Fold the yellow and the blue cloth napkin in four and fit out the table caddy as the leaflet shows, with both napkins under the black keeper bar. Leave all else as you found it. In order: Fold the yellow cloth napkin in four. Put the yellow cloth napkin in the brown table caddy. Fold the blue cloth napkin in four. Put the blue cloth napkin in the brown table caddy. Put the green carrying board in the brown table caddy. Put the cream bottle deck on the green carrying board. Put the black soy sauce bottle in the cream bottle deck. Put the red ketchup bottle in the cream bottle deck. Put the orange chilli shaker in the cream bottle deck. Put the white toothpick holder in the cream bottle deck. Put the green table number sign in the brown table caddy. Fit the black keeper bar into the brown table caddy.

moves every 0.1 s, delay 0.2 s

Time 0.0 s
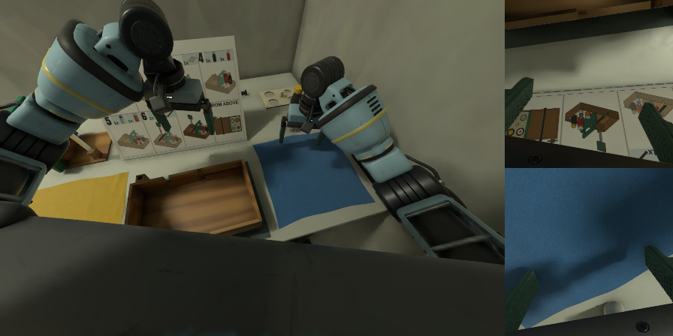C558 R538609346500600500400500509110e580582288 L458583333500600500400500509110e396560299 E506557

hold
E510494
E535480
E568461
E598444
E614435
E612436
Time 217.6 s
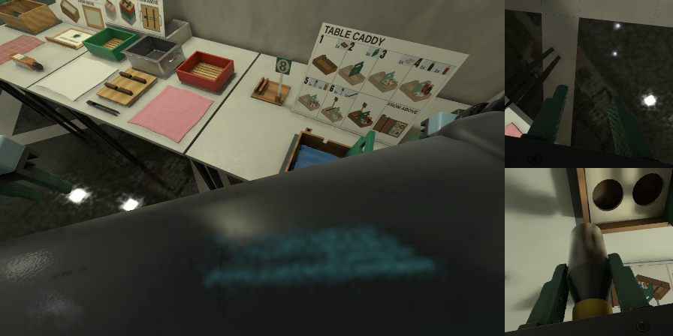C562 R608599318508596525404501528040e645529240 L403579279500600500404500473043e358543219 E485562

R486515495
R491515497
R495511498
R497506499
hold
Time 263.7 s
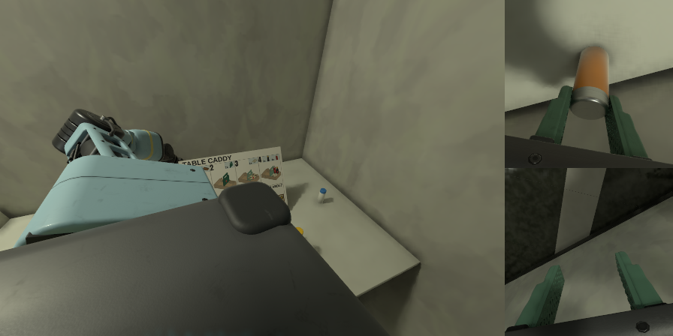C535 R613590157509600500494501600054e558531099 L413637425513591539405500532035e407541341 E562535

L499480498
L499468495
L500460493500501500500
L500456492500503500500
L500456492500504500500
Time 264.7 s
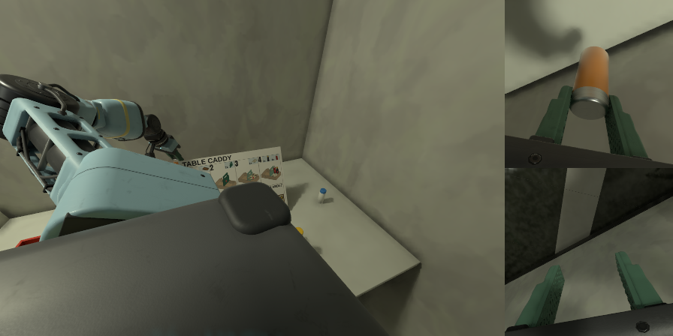C535 R613590157509600500494501600054e558531099 L412601418516591538409499540035e401522326 E562535

L507466492500510500500
L510471492500513500500
L511473491500515500500e498496493
L512474490499516500500
L511474490500517500500
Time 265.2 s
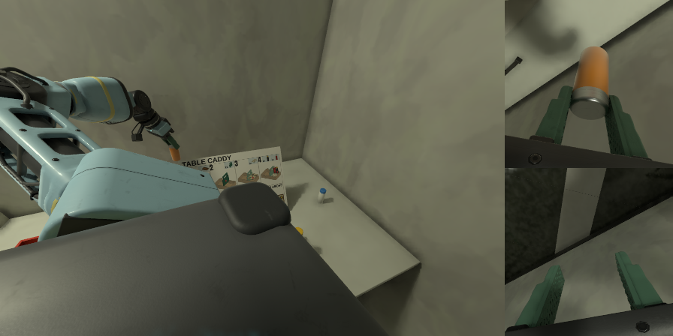C535 R613590157509600500494501600054e558531099 L416582413524591533421499561035e399518319 E562535

L512476490500517499500
L511476491500516499500
L511477491500516500500
L512478490500517500500
L514481490500517500500
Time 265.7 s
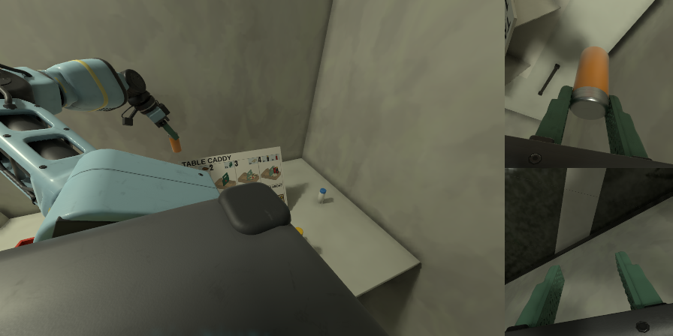C535 R613590157509600500494501600054e558531099 L422570408533591525441499581035e399518317 E562535

L517485490499516500500e503497503
L520491489499516500500
L521495488500517500500
L522498488500517500500
L521499487500516500500
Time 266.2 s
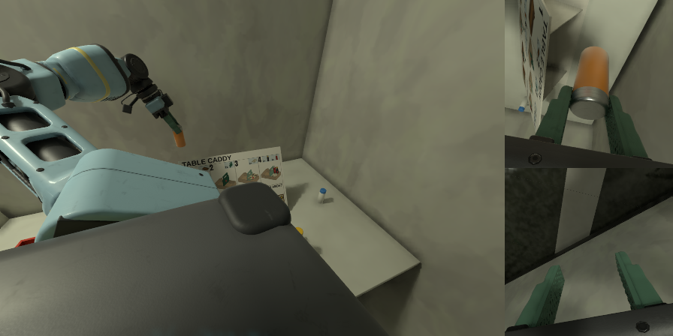C535 R613590157509600500494501600054e558531099 L432563402539591513469500595035e399518319 E562535

L521500487500517500500
L521500488500517499500e502501505
L522500488500516499500
L522499488500516500500
L522499487500517500500
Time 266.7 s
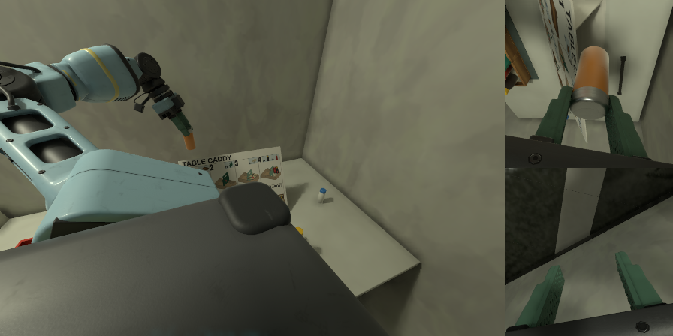C535 R613590157509600500494501600054e558531099 L445563395541591499503499600035e400519321 E562535

L522500487500517500500
L522500488500516500500
L521500488500516500500
L520500488499517500500
L520500488499517500500
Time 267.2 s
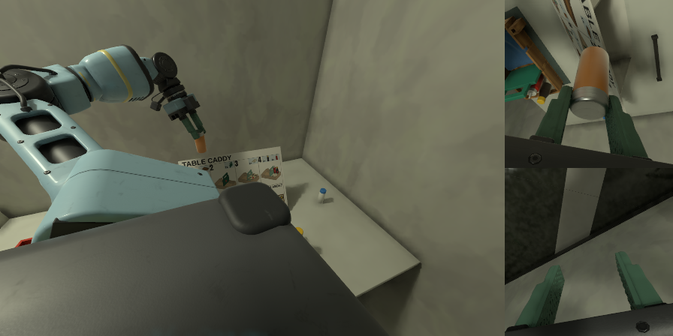C535 R613590157509600500494501600054e558531099 L455563389539591488531499595035e402521326 E562535

L520501488500516500500
L520500488500516500500
L521501487500517499500
L521503487500517499500e508502512
L521504486500516500500
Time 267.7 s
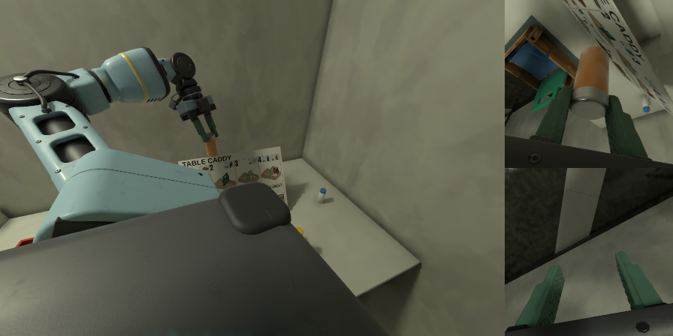C535 R613590157509600500494501600054e558531099 L466563382533591476559500581035e405523332 E562535

L521506485500516500500
L521509485500517500500
L521510485499517500500
L521510485500516500500
L521509484500516500500
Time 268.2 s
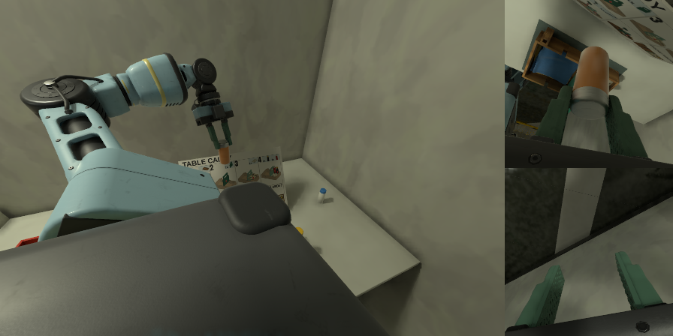C535 R613590157509600500494501600054e558531099 L478567374524591467581500558035e410526339 E562535

L522509484500517500500
L522510485500516500500
L521510485500516499500
L521510486500516500500
L521509486500517500500
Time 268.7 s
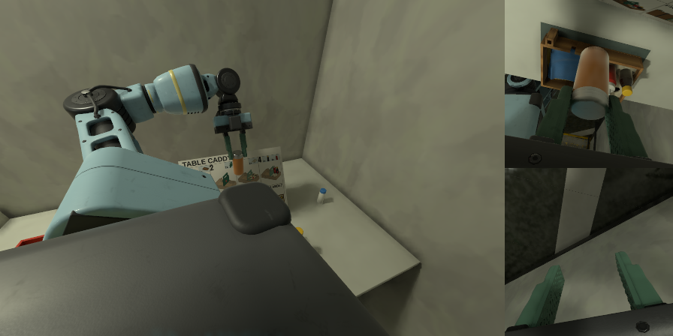C535 R613590157509600500494501600054e558531099 L490573366513591461595500531035e417532348 E562535

L522509486499517500500
L522510485500516500500
L521511485500516500500
L520511485500516500500
L521511485500517500500
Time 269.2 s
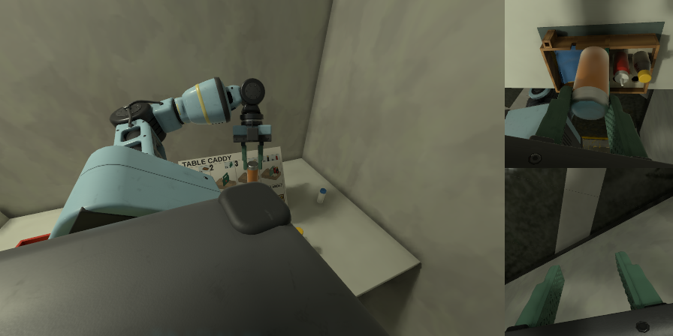C535 R613590157509600500494501600054e558531099 L501578358500591459600500500035e429544359 E562535

L521511486500517500500
L522510487500516500500
L521510486500516500500
L518510485500515500500e529516506
L511506490500510500500
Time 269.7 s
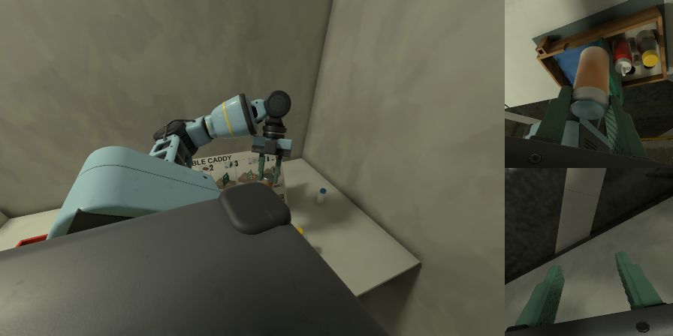C535 R613590157509600500494501600054e558531099 L513584350487591461595500469035e447559365 E562535

hold
hold
hold
L506503492500507500500e509499502
L512506483500514500500e520500503
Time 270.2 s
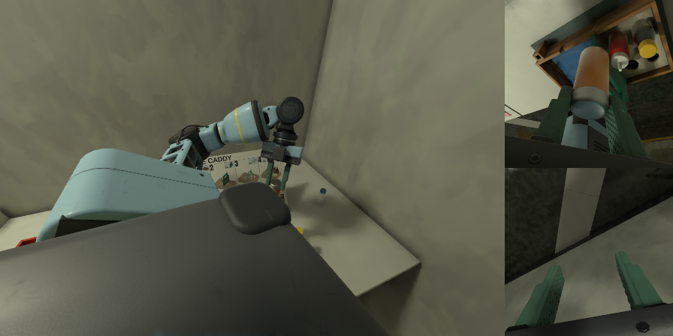C535 R613590157509600500494501600054e558531099 L516586348484591463592500460035e452561366 E562535

L514507477500517500500e524502503
L512506476499516500500
L510507476499516500500e524503502
L510506476500516499500
L511506474500517499500e527502500
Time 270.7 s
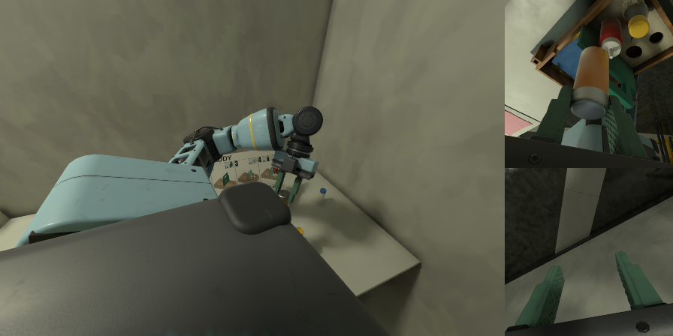C535 R613590157509600500494501600054e558531099 L522589335473591469575500433035e464562368 E562535

L511506473500517500500
L510507474500516500500e528497498
L510509475500516500500e526492498
L509511476499516500500e526490497
L508515476499515500500e525492496
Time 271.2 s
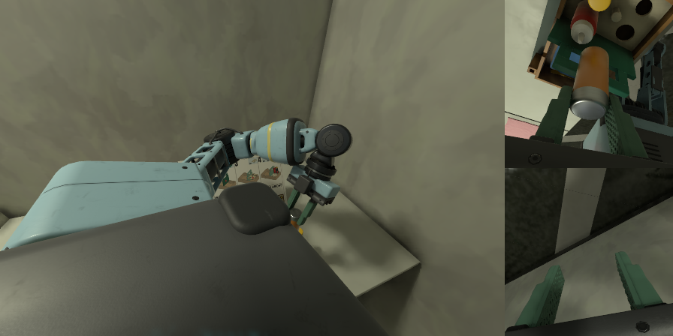C535 R613590157509600500494501600054e558531099 L528594321465591480550500413035e479561367 E562535

L506523477500512500500e521494496
L504530480500508499500e517496496
L502536484500505500500e512501497
L500538489500503500500
L498535494
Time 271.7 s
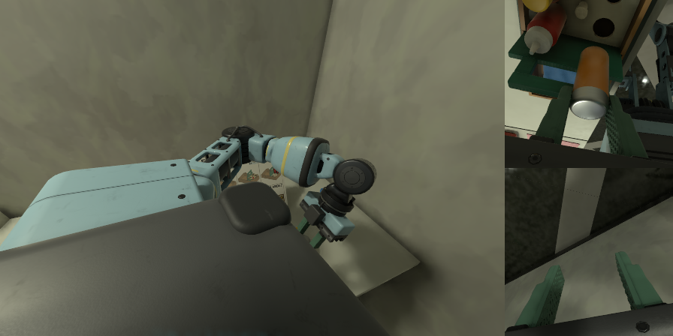C535 R613590157509600500494501600054e558531099 L530607311461591486535500406035e490559365 E562535

L497531497
L498523499
L500516500
L500509500
hold
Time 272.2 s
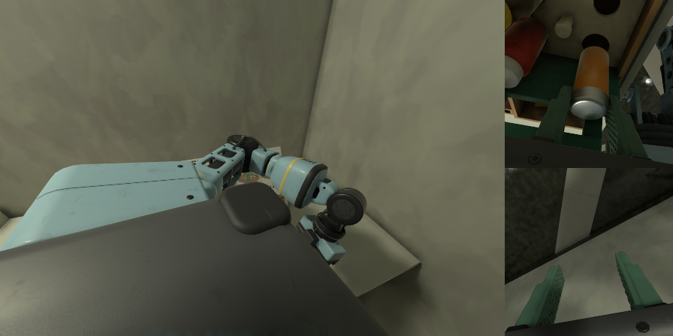C535 R613590157509600500494501600054e558531099 L530622310461591486534500406035e490566364 E562535

hold
hold
L500501500
L501503501
L501504501
L500504501
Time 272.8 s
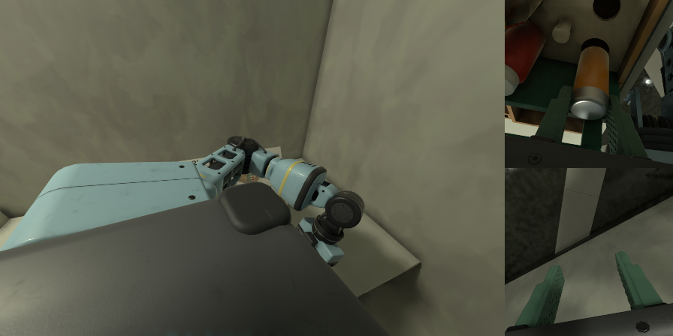C535 R613590157509600500494501600054e558531099 L530624310461591486534500406035e490567364 E562535

L500504500
L500504500
L500505500
L500505500
L500505500
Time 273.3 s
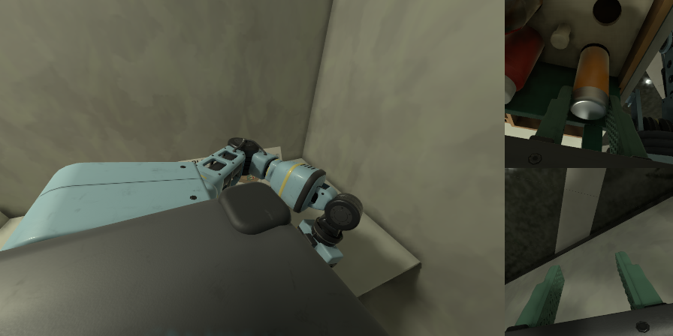C535 R613590157509600500494501600054e558531099 L530626310461591486534500406035e490568364 E562535

L500505500e501499500
L500505500
L501505500
L500506500
L500506500
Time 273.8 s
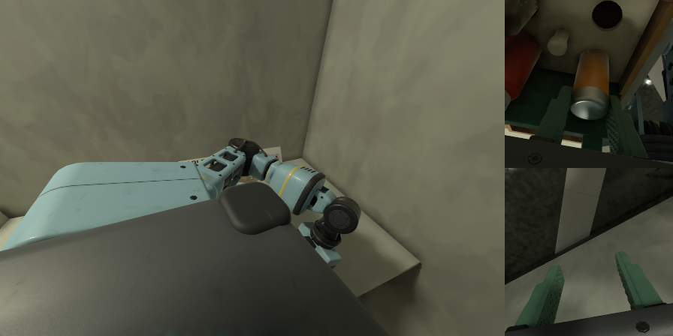C535 R613590157509600500494501600054e558531099 L530629310461591486534500406035e490568364 E562535

L500506500
L500505500
L500505499
L500505499
L500506499
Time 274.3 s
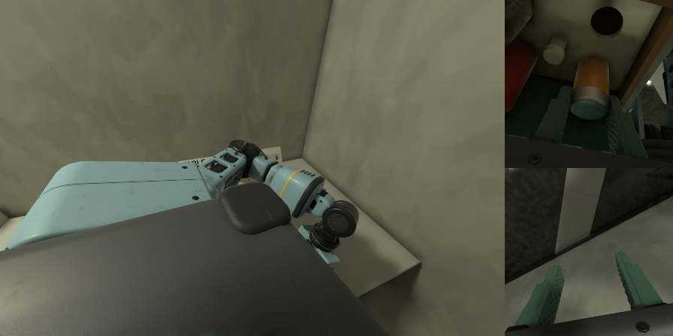C535 R613590157509600500494501600054e558531099 L530632310461591486534500406035e490570363 E562535

L500505500
L500504500
L500504500
L500503500
L500502500
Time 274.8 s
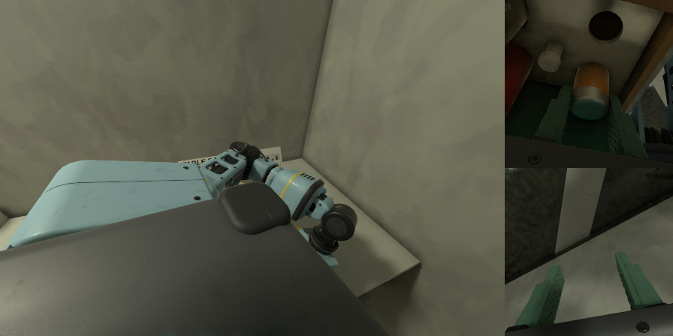C535 R613590157509600500494501600054e558531099 L530635310461591486534500406035e491571363 E562535

L500502500
L500503500
L500500500
hold
hold
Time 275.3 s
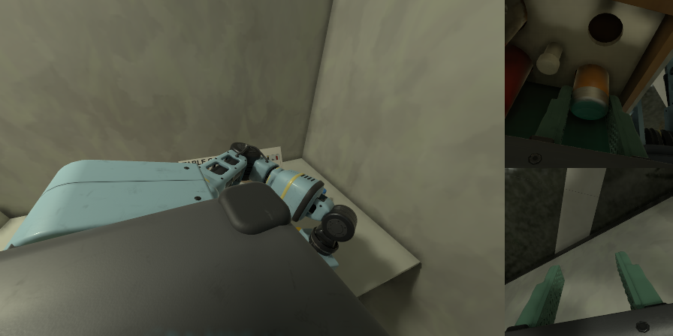C535 R613590157509600500494501600054e558531099 L530635310461591486534500406035e491571363 E562535

hold
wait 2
L500500500500500500514
L500500500500500500509
hold
hold
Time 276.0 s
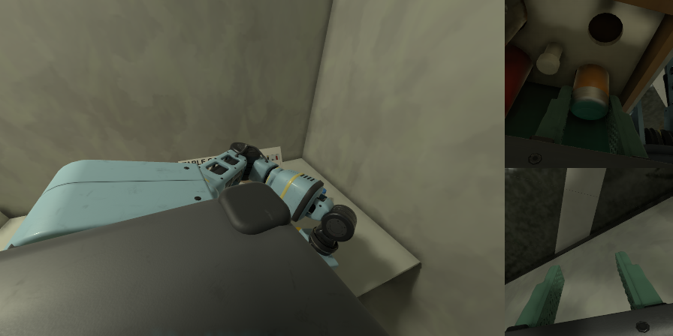C535 R613590157509600500494501600054e558531099 L530635310461591486534500406042e491571363 E562535

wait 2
L502493501
L504485502
L508476503500500499500
L512470505500500499504
L516470507501499498500
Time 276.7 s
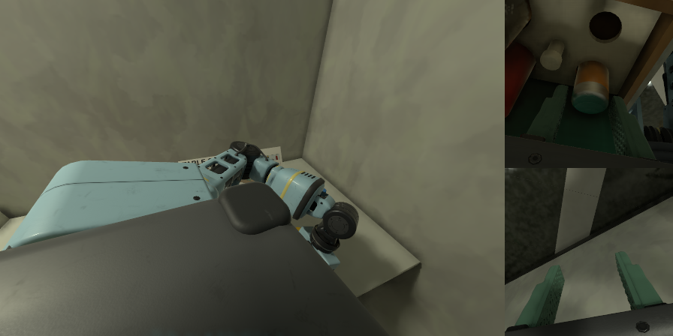C535 R613590157509600500494501600054e558531099 L531631310462591486534500406044e491569363 E562535

L520472509501498497500
L522476512501498496500
L523480517502498496500
L522485522503497495500
L522490526503496494500e498489502
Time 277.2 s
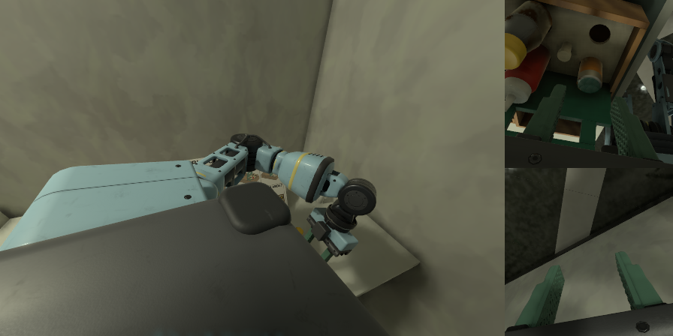C535 R613590157509600500494501600054e558531099 L541616315467594487536499407048e494562364 E562535

L521495530503495493500
L521497532504495493500
L520499532504495493500
L520499531504496493500
L519498531504496493500
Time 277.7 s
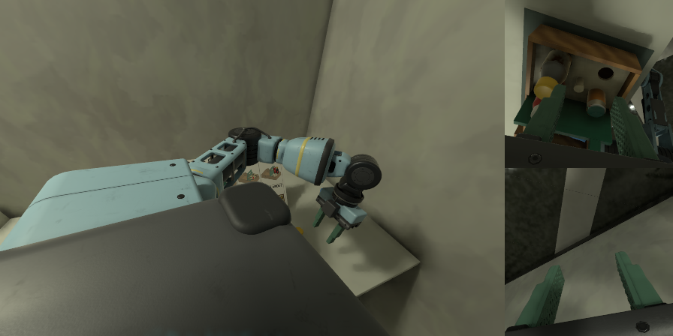C535 R613590157509600500494501600054e558531099 L553612331479597490544501410048e493559365 E562535

L519498532504495493500
L519498533504495493500
L518498533504495493505
L518499533504495493500
L517500533504495493497e501496500
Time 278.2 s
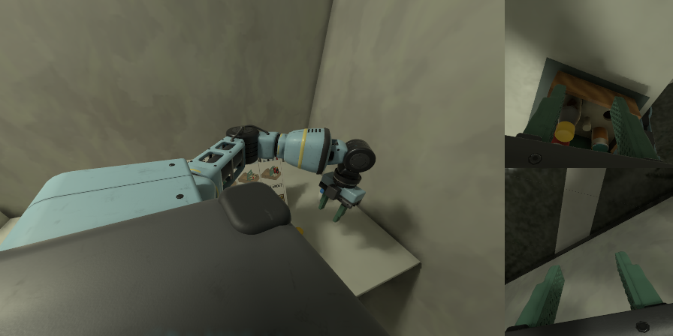C535 R613590157509600500494501600054e558531099 L563611348492600496552501414050e492558365 E562535

L515503533503495494500
L513505534503495495500
L511509534503496496500
L511509534504496496500
L511510534504495496500
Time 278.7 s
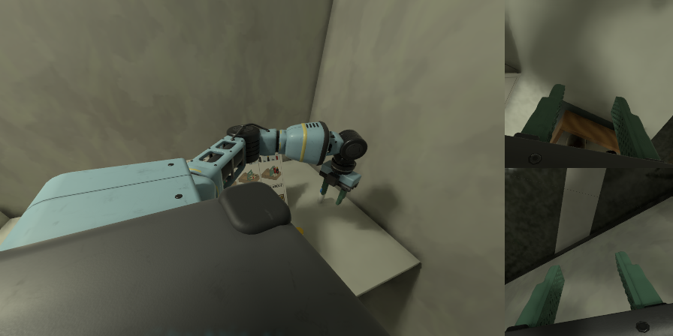C535 R613590157509600500494501600054e558531099 L571613367503600501559500419050e493558365 E562535

L511511534503495496500
L510510534503496496500
L510509534503496497500
L510509531503496497500
L508509526503496497500
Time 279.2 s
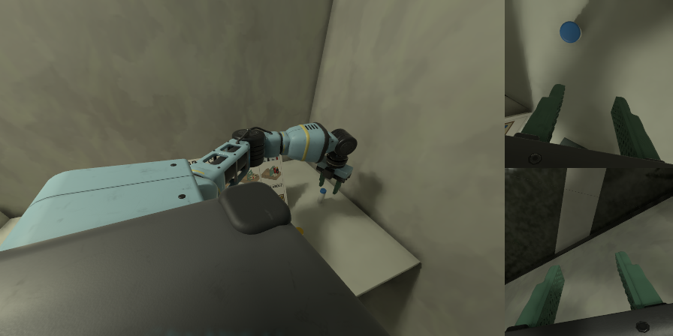C535 R613590157509600500494501600054e558531099 L577618385509599508566500425050e498560362 E562535

L506507519503497497500
L504504513502498498500
L502502507
hold
hold
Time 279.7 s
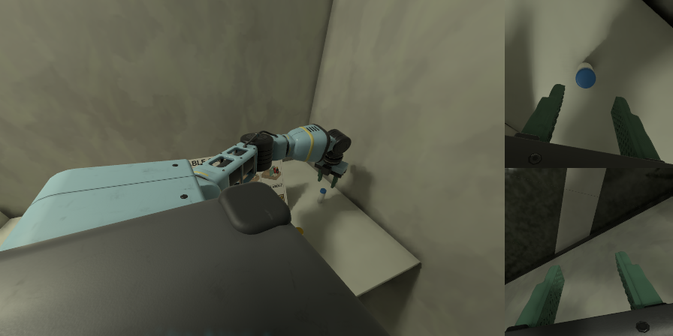C535 R613590157509600500494501600054e558531099 L580622397512599512570500429050e502562360 E562535

hold
L501506501500500500503
L502512503500500500497
L502519503
L502523504500500500496
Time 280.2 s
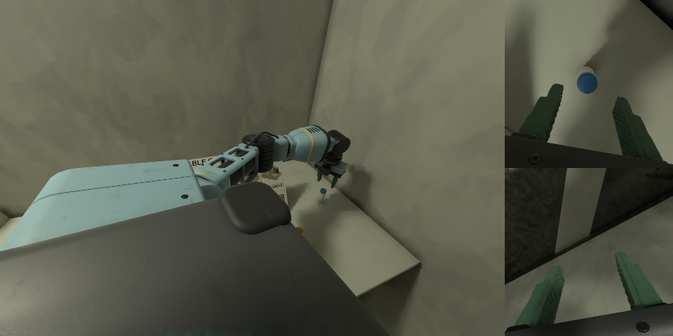C535 R613590157509600500494501600054e558531099 L581624397512598512570500428047e504563360 E562535

L502527503
L502526501
L501519500
L500511500e501502499
L500505500
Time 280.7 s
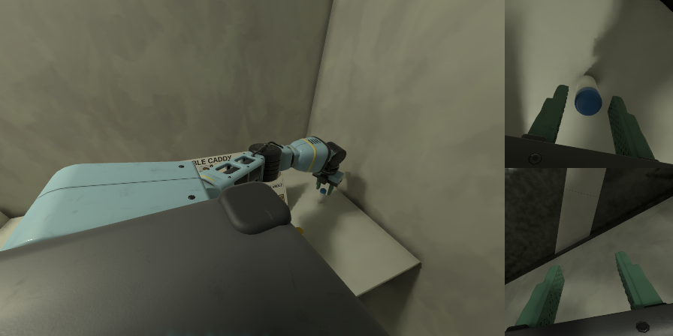C535 R613590157509600500494501600054e558531099 L581637398512599512570500428043e508569356 E562535

L500502501500499500503
hold
L500500500500500499496
hold
hold
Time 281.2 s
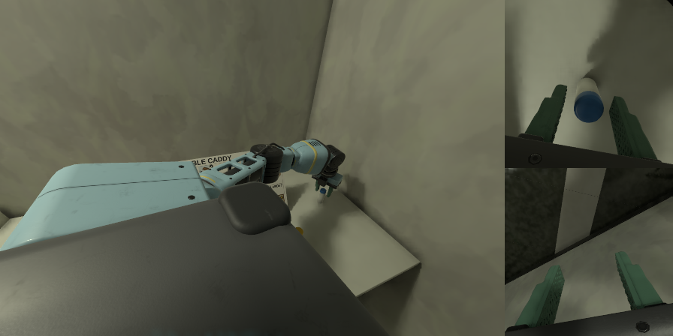C535 R613590157509600500494501600054e558531099 L581638398513598512570500429042e507569356 E562535

hold
L500500500500500501490
hold
hold
hold
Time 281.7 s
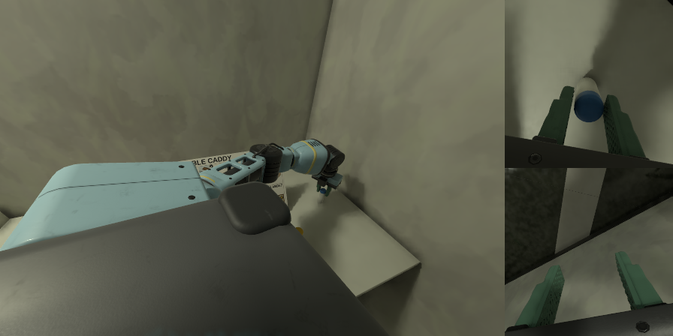C535 R613590157509600500494501600054e558531099 L581638398512599512570500429032e508569356 E562535

L500500500500500499468
hold
L500500500500500500500
hold
hold
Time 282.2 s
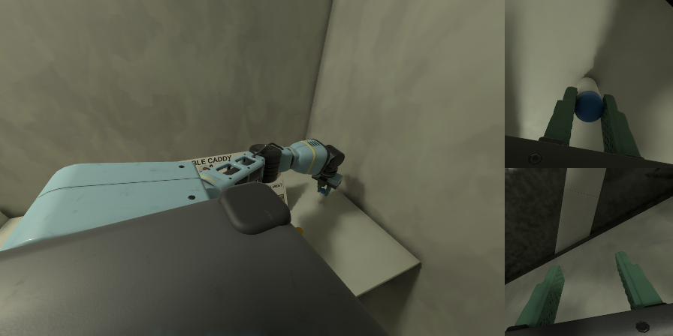C535 R613590157509600500494501600054e558531099 L581638398513598512570500429025e507569356 E562535

hold
L499493499
L498485497
L497478493
L495477488500501500500
L492480481500503500500
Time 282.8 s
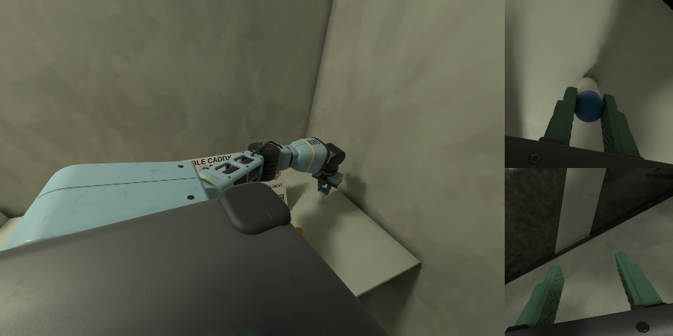C535 R613590157509600500494501600054e558531099 L581634397513598512570500429025e504566359 E562535

L490484475500504501500
L489488472499505501500
L489491471499505500500
L489492469500505500500e482493507
L489491468500505500500
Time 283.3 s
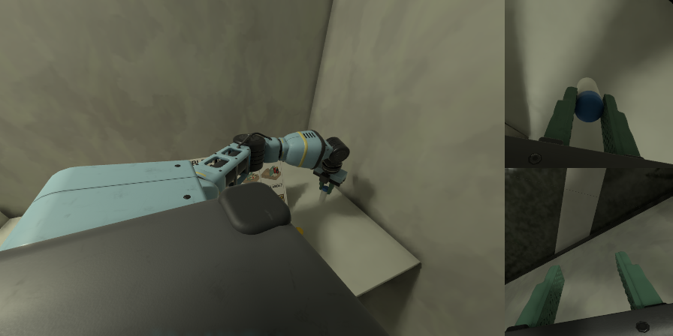C535 R613590157509600500494501600054e558531099 L576625385514598512565500424025e492563364 E562535

L490490468499505500500
L490491468499505501500
L490492468499505501500
L490493469500505500500
L489494469500505500500
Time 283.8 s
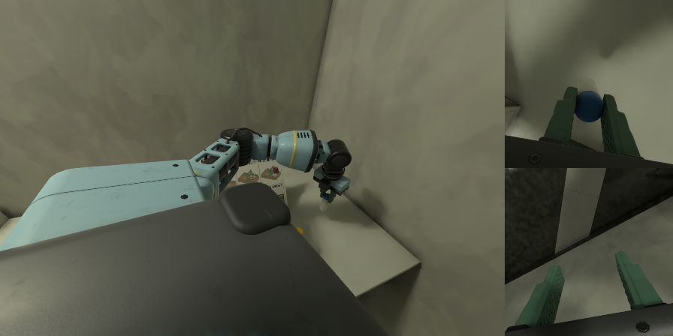C535 R613590157509600500494501600054e558531099 L570619366514598510557500418025e485560366 E562535

L489495470499506500500
L489497469499506500500
L489498468500506500500
L489498468500506501500
L489498468500506501500
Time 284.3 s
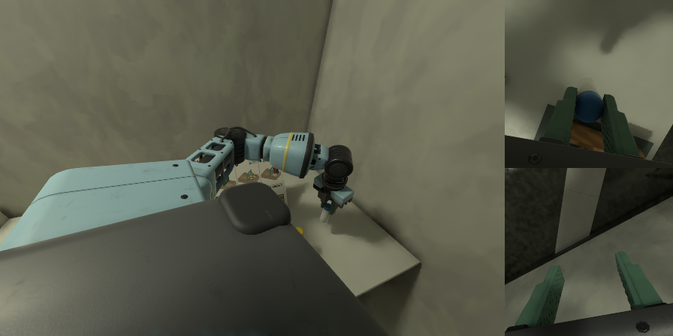C535 R613590157509600500494501600054e558531099 L565617351516598509549500413025e482560367 E562535

L490498467499506500500
L489498467499506500500
L488498468500505500500e504497499
L487499469500505500500
L485501471500505500500
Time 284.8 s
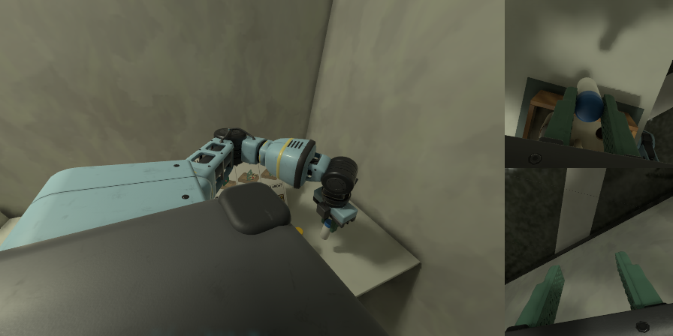C535 R613590157509600500494501600054e558531099 L559616333516598507539500408025e482560367 E562535

L482504473500504501500
L480506477
L479509482
L481513488
L486515492499500500500
